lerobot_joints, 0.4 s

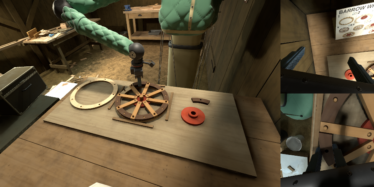R joints 79 49 -116 131 -119 71 -30, 486 -177 46, -3 -1 -100, 88 47 -3, 28. L joints 120 -23 128 82 66 63 119, 947 374 432, 20 2 -98, -24 -97 -7, 110. Torso joints 871. Camera 1092 141 531, -68 -36 -64, -40 91 -9
{"right_j1.pos": 78.5, "right_j2.pos": 49.4, "right_j3.pos": -116.2, "right_j4.pos": 130.7, "right_j5.pos": -118.9, "right_j6.pos": 70.7, "right_j7.pos": -29.8, "right_grip.pos": 25, "left_j1.pos": 120.3, "left_j2.pos": -22.6, "left_j3.pos": 128.2, "left_j4.pos": 81.6, "left_j5.pos": 65.7, "left_j6.pos": 62.6, "left_j7.pos": 118.6, "left_grip.pos": 100, "t1.pos": 871.1}

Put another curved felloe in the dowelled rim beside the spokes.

{"right_j1.pos": 78.3, "right_j2.pos": 49.7, "right_j3.pos": -117.1, "right_j4.pos": 130.8, "right_j5.pos": -121.6, "right_j6.pos": 69.3, "right_j7.pos": -28.8, "right_grip.pos": 1, "left_j1.pos": 120.3, "left_j2.pos": -22.6, "left_j3.pos": 128.2, "left_j4.pos": 81.5, "left_j5.pos": 65.6, "left_j6.pos": 62.7, "left_j7.pos": 118.6, "left_grip.pos": 100, "t1.pos": 870.4}
